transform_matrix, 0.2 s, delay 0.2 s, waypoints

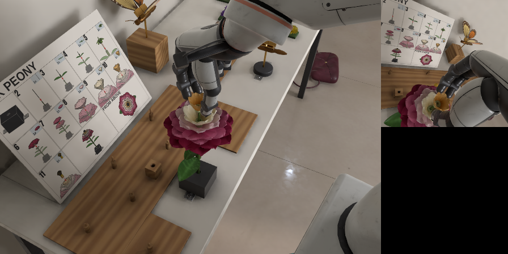R 470 1 1029, 0 0 -100, 88 -47 0, 36, tips 21 37 177, 34 94 178, 9 95 178, -14 58 92, -30 55 83. Camera 161 460 1540, 40 -55 -73, -81 -58 0
matrix: 0.473 0.881 0.003 0.470 0.881 -0.473 0.000 0.001 0.001 0.003 -1.000 1.029; gripper: 0.036; thumb: 0.021 0.037 0.177; index: 0.034 0.094 0.178; middle: 0.009 0.095 0.178; ring: -0.014 0.058 0.092; little: -0.030 0.055 0.083

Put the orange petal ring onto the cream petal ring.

matrix: 0.475 0.880 0.002 0.468 0.880 -0.475 0.002 0.000 0.002 0.001 -1.000 1.021; little: -0.030 0.055 0.082
